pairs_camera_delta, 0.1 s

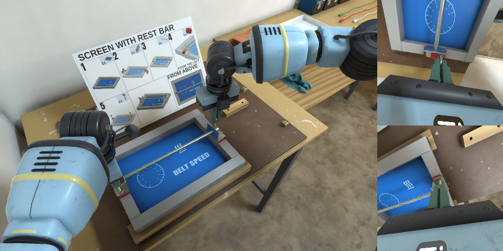R 82 -25 727, 2 64 77, 92 -32 24, 3. L -186 142 595, 2 65 76, 50 65 -57, 4. Base. Camera 1532, -2 -64 -77

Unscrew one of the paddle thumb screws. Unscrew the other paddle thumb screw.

R: position x=-1 y=+0 z=-1 rotation rx=-0.4 ry=-16.6 rz=-20.0 grip=-3 | L: position x=+1 y=-1 z=+0 rotation rx=+0.0 ry=-16.8 rz=-19.8 grip=-4 | base forward=+0 left=+0 turn_left=+0.0
